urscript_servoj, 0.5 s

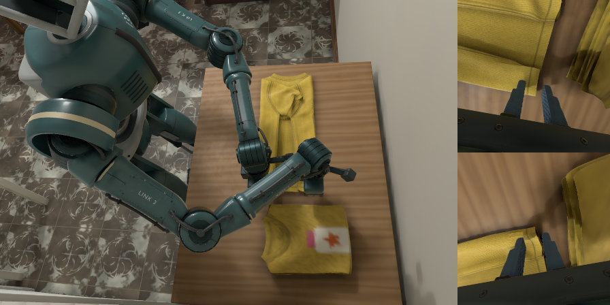R joints 59 28 -66 74 60 -87 41, 549 -180 41, 6 1 -100, -1 -100 -1, 27. L joints 69 -19 -92 57 67 -83 77, 410 -177 43, 6 1 -100, -1 -100 -1, 27. Torso joints 403. Base. Camera 476 -500 921, -18 43 -89, 98 8 -16
servoj([1.0297, 0.4947, -1.1520, 1.2897, 1.0502, -1.5147, 0.7087]) # right
rq_move(191) # right
servoj([1.1985, -0.3382, -1.6121, 0.9906, 1.1701, -1.4476, 1.3490]) # left
rq_move(193) # left
set_torso([0.403])
set_base([0.000, 0.000, 0.0000])

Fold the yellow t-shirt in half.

servoj([0.9968, 0.4859, -1.1549, 1.2545, 1.0430, -1.4816, 0.6995]) # right
servoj([1.1560, -0.3787, -1.6352, 0.8935, 1.1645, -1.4411, 1.3059]) # left
